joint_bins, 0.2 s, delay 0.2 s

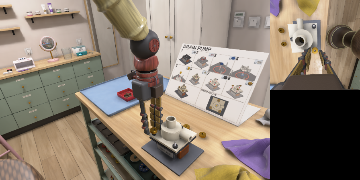R joints 2 8 36 99 1 36 86, 532 -15 99, 1 1 -100, -100 -3 -1, 32. Torso joints 255. Camera 209 -385 466, 54 73 -42, 77 -63 -11

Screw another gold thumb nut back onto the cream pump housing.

130 124 122 126 128 139 113 62 128
